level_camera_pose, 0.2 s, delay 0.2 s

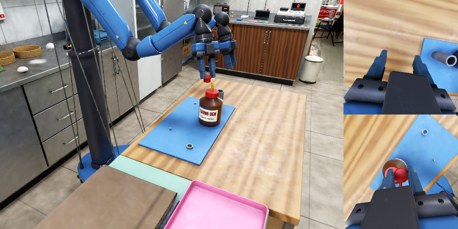R 143 339 895, 13 94 -33, -94 1 -33, 31. L 307 395 1192, 30 94 -17, -48 0 -88, 60. Base. Camera 578, 0 50 87, 100 -1 0
R536585474513594467406501467031 L577599548530594483452500412060 B500500500

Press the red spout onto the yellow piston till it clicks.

R543586480515594469409501459022
